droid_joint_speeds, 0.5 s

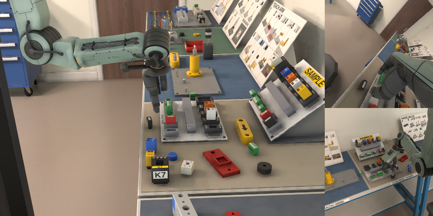R joints 6 2 97 38 -105 -103, 443 80 67, 9 2 -100, -23 97 0, 30, tips 20 21 148, 20 90 150, 8 52 85, -14 50 74. Torso joints 834. Base. Camera 604 -1085 595, -11 90 -42, 99 11 -3

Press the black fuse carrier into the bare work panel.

[0.19, -0.14, -0.07, 0.02, 0.15, -0.48, 0.73, -0.002, 0.000, 0.000, 0.000, 0.000, 0.000, 0.000, 0.001, 0.005, 0.000, -0.004, 0.007, 0.000, 0.000, 0.000, 0.000]
